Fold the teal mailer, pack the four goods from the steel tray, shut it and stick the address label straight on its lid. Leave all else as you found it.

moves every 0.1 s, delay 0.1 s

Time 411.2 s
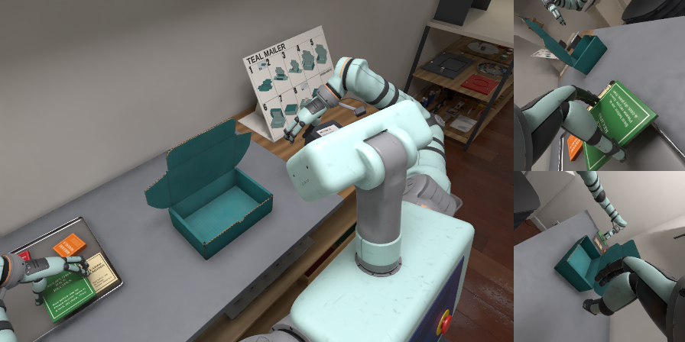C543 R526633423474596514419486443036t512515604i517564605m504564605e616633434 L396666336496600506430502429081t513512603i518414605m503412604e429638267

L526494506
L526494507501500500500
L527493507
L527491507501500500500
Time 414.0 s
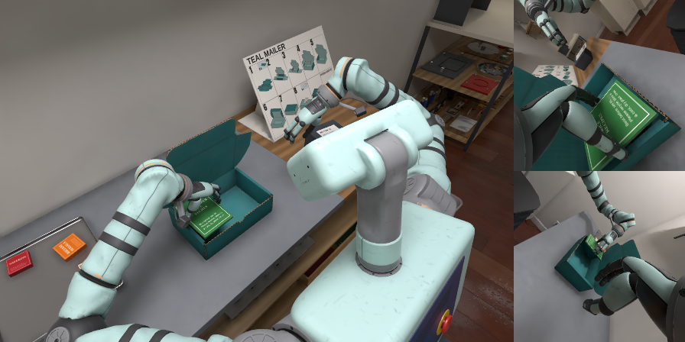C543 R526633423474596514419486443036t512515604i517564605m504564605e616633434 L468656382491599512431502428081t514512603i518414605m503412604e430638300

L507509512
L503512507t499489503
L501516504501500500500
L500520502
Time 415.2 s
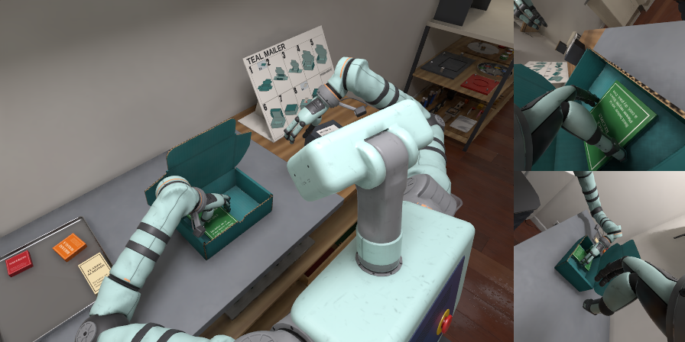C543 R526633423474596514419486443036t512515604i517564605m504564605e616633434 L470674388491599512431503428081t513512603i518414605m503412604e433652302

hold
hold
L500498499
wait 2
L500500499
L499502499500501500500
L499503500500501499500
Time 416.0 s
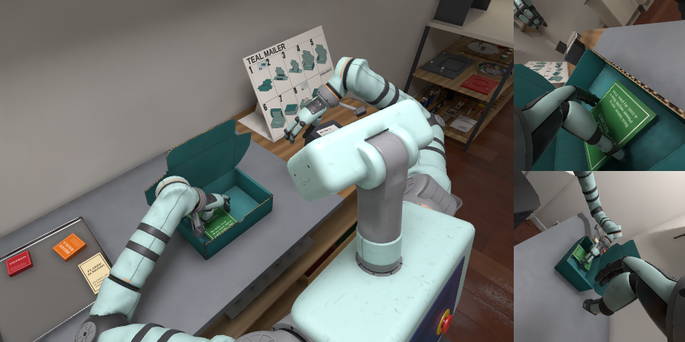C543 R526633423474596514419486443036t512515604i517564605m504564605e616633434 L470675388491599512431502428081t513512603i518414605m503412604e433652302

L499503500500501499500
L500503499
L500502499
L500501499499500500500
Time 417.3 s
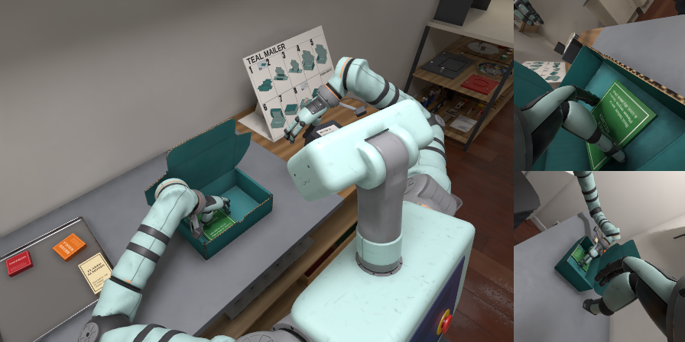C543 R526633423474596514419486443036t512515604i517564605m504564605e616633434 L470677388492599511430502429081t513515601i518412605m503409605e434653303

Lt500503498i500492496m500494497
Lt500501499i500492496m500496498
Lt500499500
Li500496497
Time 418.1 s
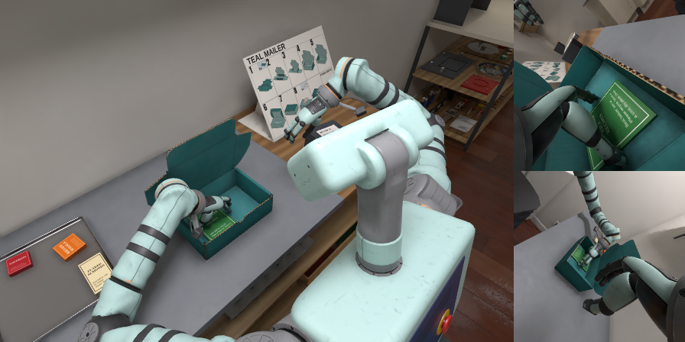C543 R526633423474596514419486443036t512515604i517564605m504564605e616633434 L469677388492599511430502429081t513517599i518408603m503404602e434653303

Li500497498
L500497498
L500488498501500500500i500497497
L501479498501499500500
L501475497501498501500i500498498
L500473495501498501500
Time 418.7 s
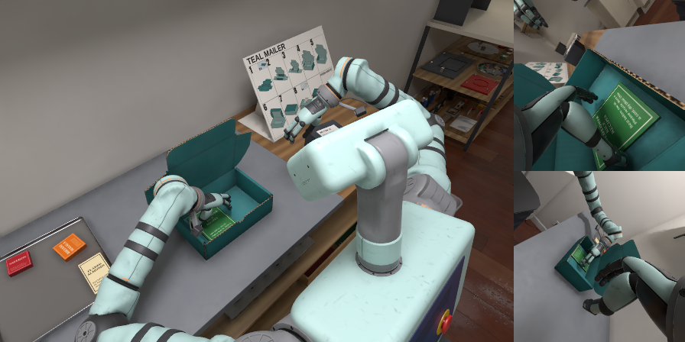C543 R526633423474596514419486443036t512515604i517564605m504564605e616633434 L470671388491599512431503428081t513517599i518406601m503404602e432649303

L500470492501497500500
L499469489500496500500
L497474486499494500500
L495481486499494500500
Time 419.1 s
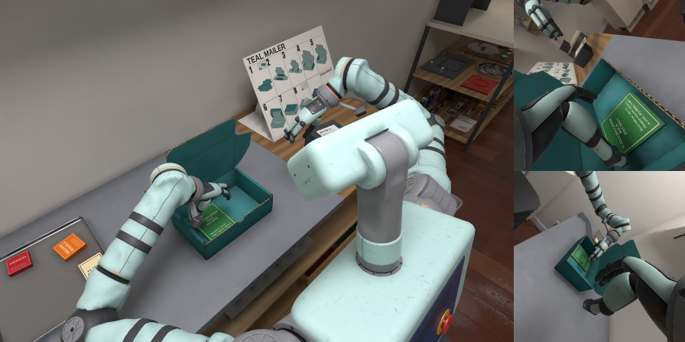C543 R526633423474596514419486443036t512515604i517564605m504564605e616633434 L469659384490599512435503424081t513517599i518405600m503404602e430640300

L497489491500496500500
L499496496
hold
hold
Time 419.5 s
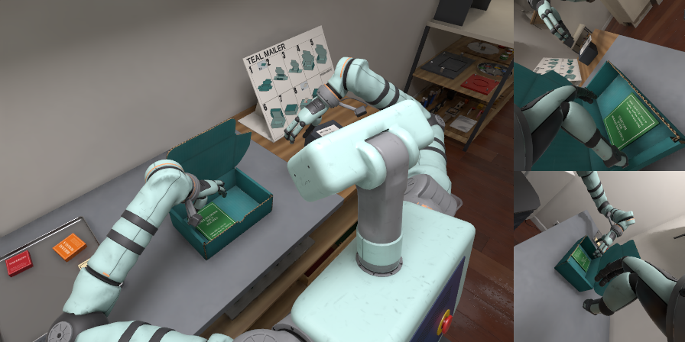C543 R526633423474596514419486443036t512515604i517564605m504564605e616633434 L468656381489599511439502421081t513517599i518405600m503404602e429638298

L495496491499495499500t500503499i500496498m500497498
L489493483499489499500t500508496i500491494m500492494
L485493479499487499500
L483494478498486498500t499505496
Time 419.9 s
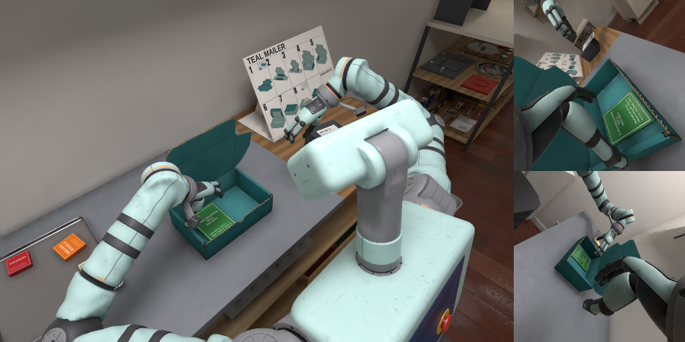C543 R526633423474596514419486443036t512515604i517564605m504564605e616633434 L465654377489599509448502415081t513522598i518399597m503399598e428635291

L482495479498486498500t498502498
L482496479498486499500t500501499
L481497480499485499500t501501499
L480498482499485499500e500496477
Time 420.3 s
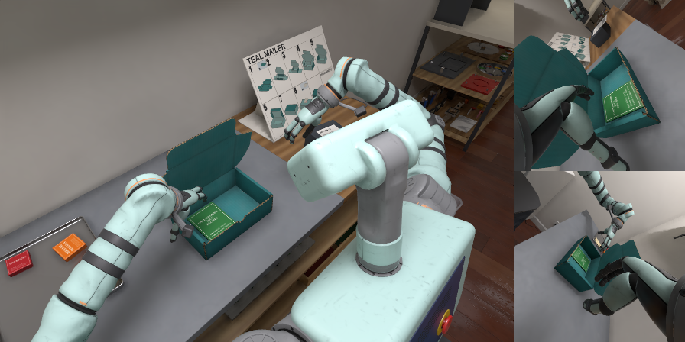C543 R526633423474596514419486443036t512515604i517564605m504564605e616633434 L457653368490599505467501405081t512525595i518396595m503396596e427630278

L479499483499486499500
L478501485500485499500
L477502487500485499500
L477503488500485499500
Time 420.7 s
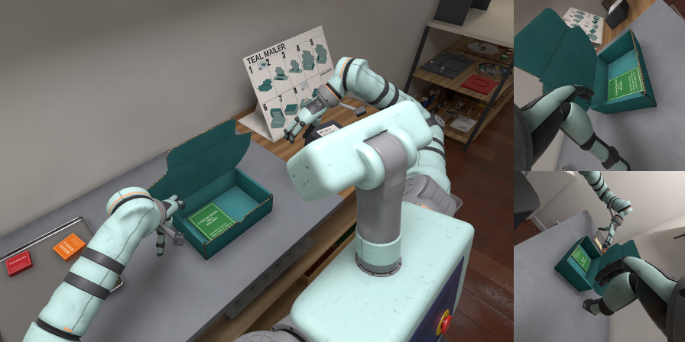C543 R526633423474596514419486443036t512515604i517564605m504564605e616633434 L448654361491600502490501401081t513526594i518396595m503396596e428628269

L476503489500485499500
L475504490500485499500
L475505491500485499500
L475504491500486499500
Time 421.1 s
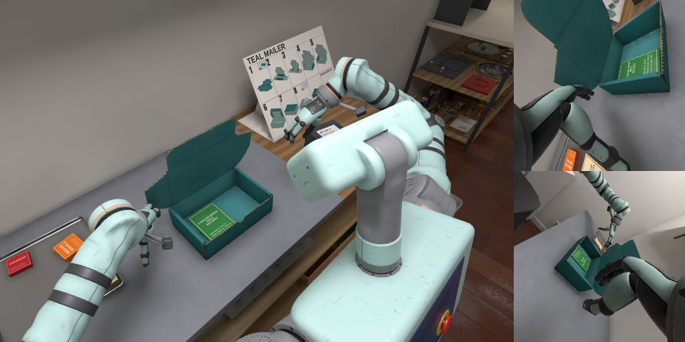C543 R526633423474596514419486443036t512515604i517564605m504564605e616633434 L437656356493600501513502401081t513526594i518396595m503396596e429626262

L475504491499486499500
L475504492500486500500
L475505493500486500500
L475506493500487500500
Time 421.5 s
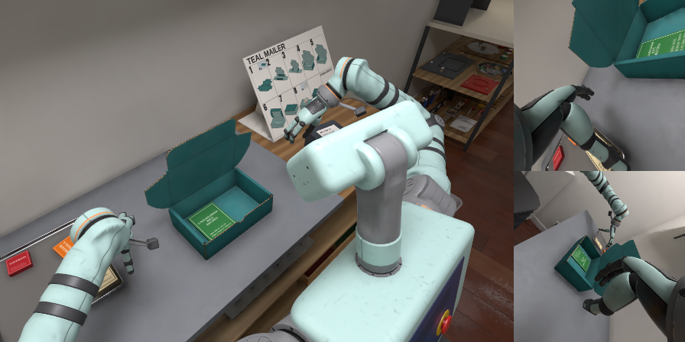C543 R526633423474596514419486443036t512515604i517564605m504564605e616633434 L426658353495600499534501406081t513526594i518396595m503396596e430626258

L475507494501487500500
L475507495501487500500
L477507496501488501500
L479509498501489501500
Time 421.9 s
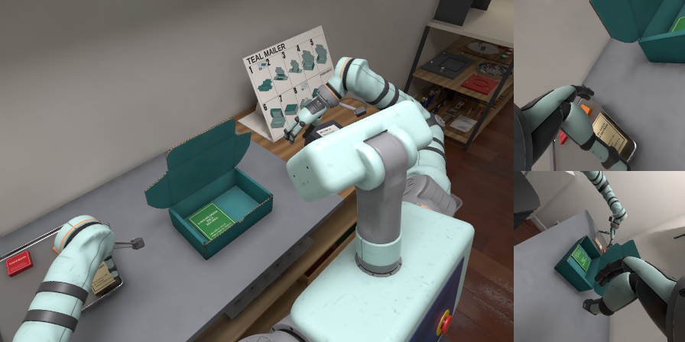C543 R526633423474596514419486443036t512515604i517564605m504564605e616633434 L414662351496600499552501414081t513526594i518396595m503396596e431627258

L481510498500489500500
L483511498500489500500
L487514499501491501500
L490516499501492501500
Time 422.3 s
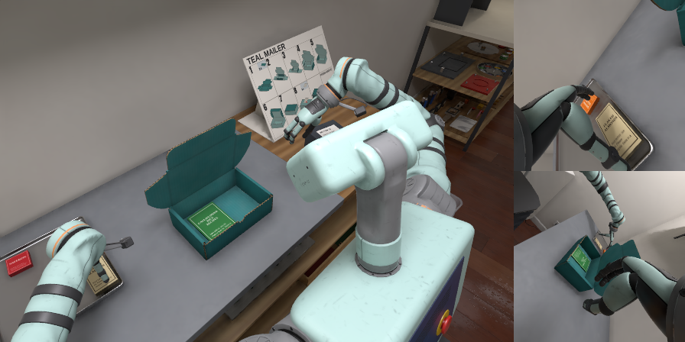C543 R526633423474596514419486443036t512515604i517564605m504564605e616633434 L406667350496600499565501424081t513526594i518396595m503396596e430630259

L495510499
hold
L501499500
hold
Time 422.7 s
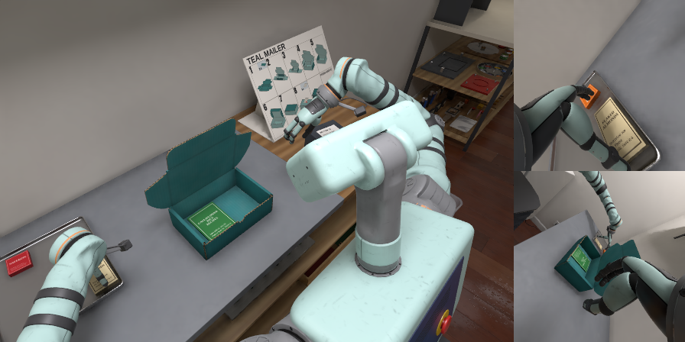C543 R526633423474596514419486443036t512515604i517564605m504564605e616633434 L404671350496600499569502428081t513526594i518396595m503396596e430631260

hold
L500500499
L499503500
L499504500
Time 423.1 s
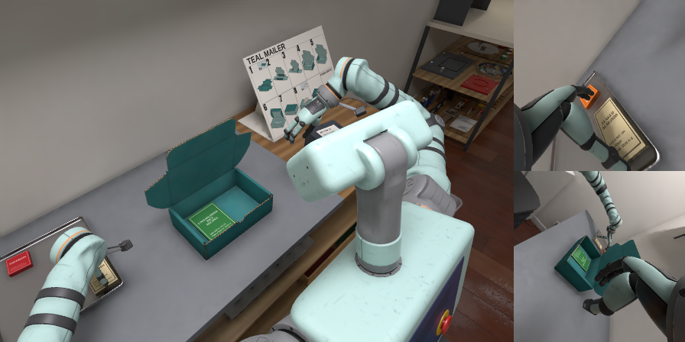C543 R526633423474596514419486443036t512515604i517564605m504564605e616633434 L404672350496600499569502428081t513526594i518396595m503396596e430632260

L500504500
L500504500
L500504500
L500504500
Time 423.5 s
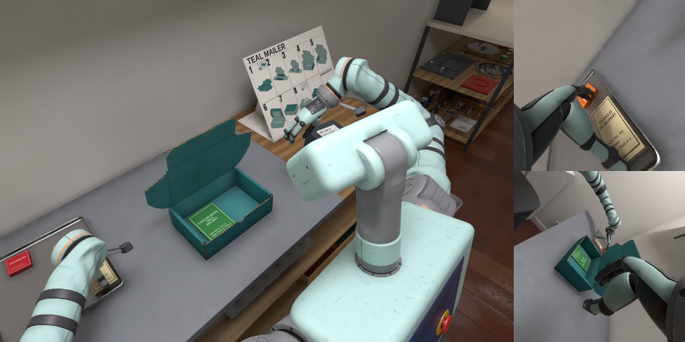C543 R526633423474596514419486443036t512515604i517564605m504564605e616633434 L403674351496600499569502428081t513526594i518396595m503396596e430633260

L500503500
L500503499
L500503499
L500503499
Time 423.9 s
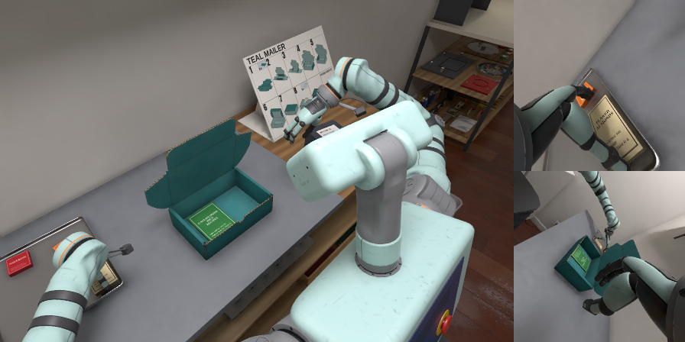C543 R526633423474596514419486443036t512515604i517564605m504564605e616633434 L403677351496600499569502428081t513526594i518396595m503396596e430634260

L500503500
L500504500
L500504499
L501503499500499500500
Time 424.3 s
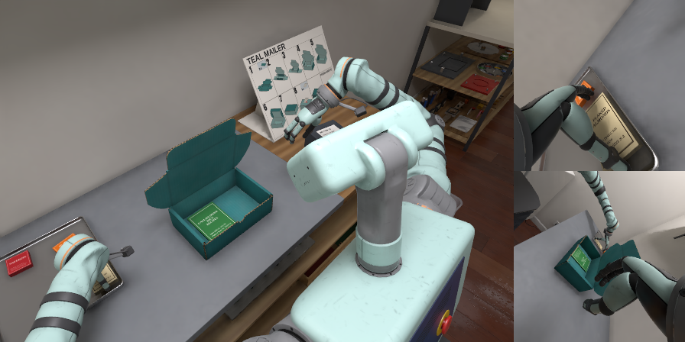C543 R526633423474596514419486443036t512515604i517564605m504564605e616633434 L403679351496600499569502428081t513526594i518396595m503396596e430635260

Lt499499500
hold
hold
Lt500499501
Lt500501500i500505504m500504504
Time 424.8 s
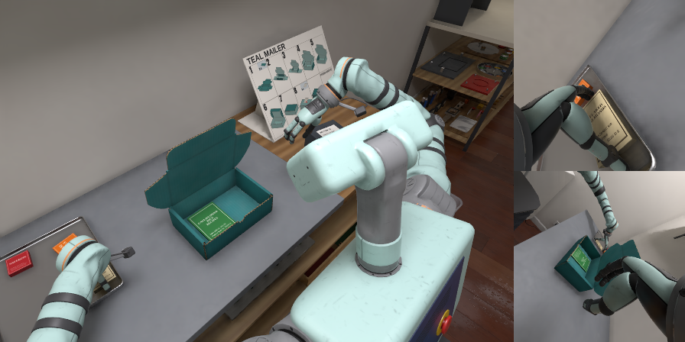C543 R526633423474596514419486443036t512515604i517564605m504564605e616633434 L403679351496600499570502428081t512526594i518396595m503396596e430635261

L501498499t501502499i500511507m500510507
L501497499i500513509m500512508
L502497498t500499500i500509505m500509505
Lt500494504i500502500m500503500
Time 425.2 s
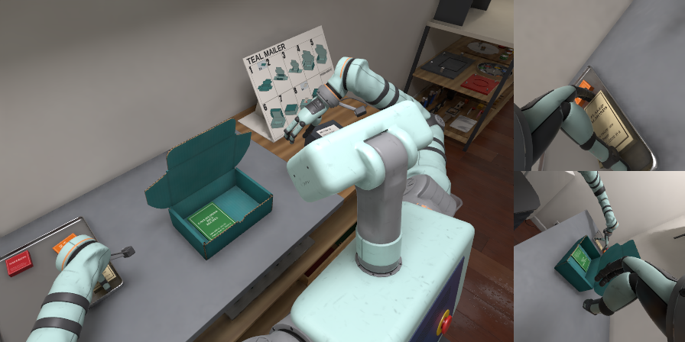C543 R526633423474596514419486443036t512515604i517564605m504564605e616633434 L403678351495600500569503428081t513527593i518407602m503402602e430635260

Lt500489506i500503500m500503499
Lt500490506
Lt500495503i500501501
Lt500498501i500502501
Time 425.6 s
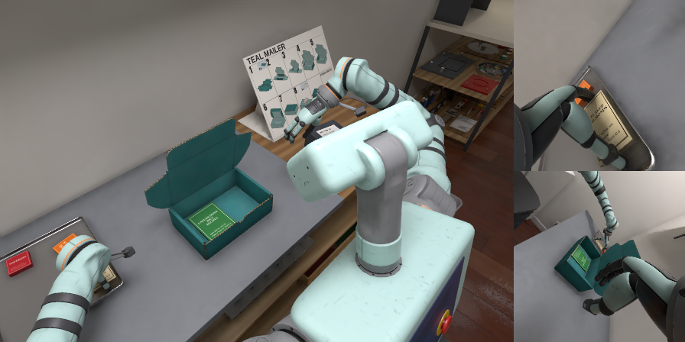C543 R526633423474596514419486443036t512515604i517564605m504564605e616633434 L403678351496600499570502428081t513520598i518406601m503404600e430635260

Lt500497501i500505502m500503502
Lt500496502i500507503m500504502
Lt500495502i500508503m500505502
Lm500505502
Lt500495502i500509503m500505502
hold
Li500508503
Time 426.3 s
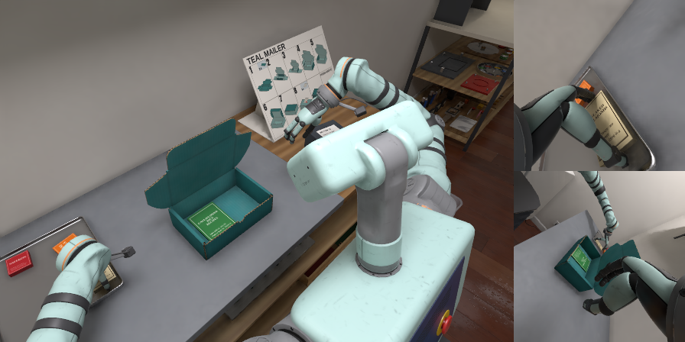C543 R526633423474596514419486443036t512515604i517564605m504564605e616633434 L403678351495600500569503428081t513517600i518406602m503405602e430635260

hold
L501500499
L501498499
L500495499
L500493499
L500491498
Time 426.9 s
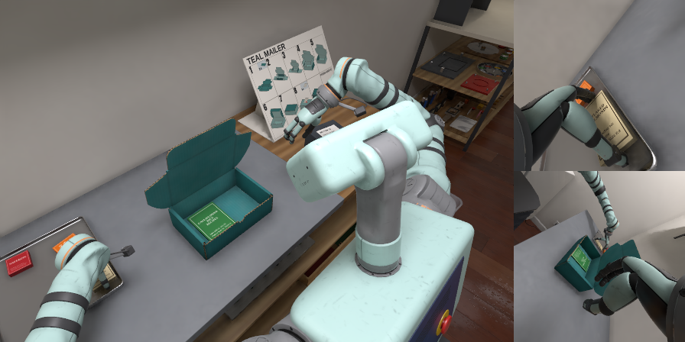C543 R526633423474596514419486443036t512515604i517564605m504564605e616633434 L403677351496600499570502428081t513517600i518406602m503407603e430634260

L500490498
L500490498t499497501i499510503m501502501
L500491499
L501493499
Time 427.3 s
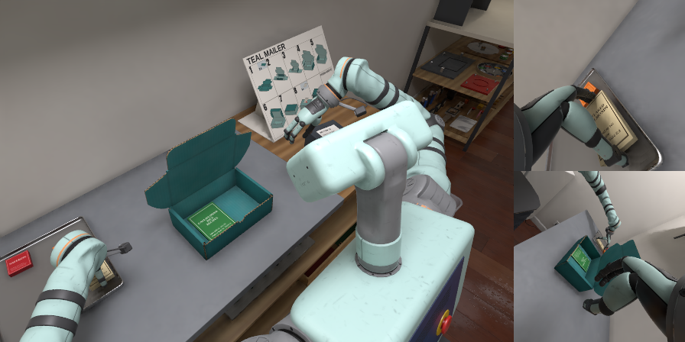C543 R526633423474596514419486443036t512515604i517564605m504564605e616633434 L403674350496600499570502428081t513517600i518407602m504407603e430632260

L501495499
hold
hold
hold
L505494499500504500500
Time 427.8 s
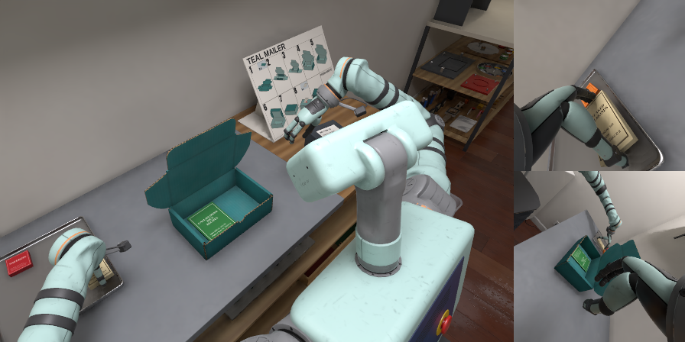C543 R526633423474596514419486443036t512515604i517564605m504564605e616633434 L403673350496600499570502428081t513518599i518407602m504407603e430632260

L510490498500508500500
L513488498500510500500
L513488498500510500500
L514488498500511500500
